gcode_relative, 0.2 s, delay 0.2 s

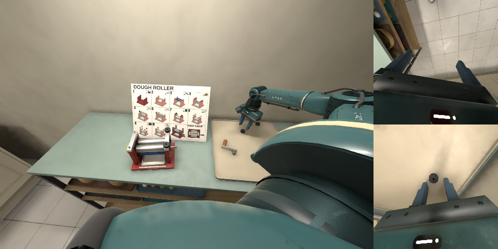R 377 -602 58, 0 0 -100, 100 0 0, 39. L 275 419 253, 0 0 -100, -50 87 0, 110. Base. Head -31 43. Camera 100 -43 561, 62 -38 -69, -52 -86 0

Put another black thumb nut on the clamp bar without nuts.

T1 G91 G1 X-0.1 Y0.3 Z-16.0 A-0.1 B0.3 C-0.3 S39.0
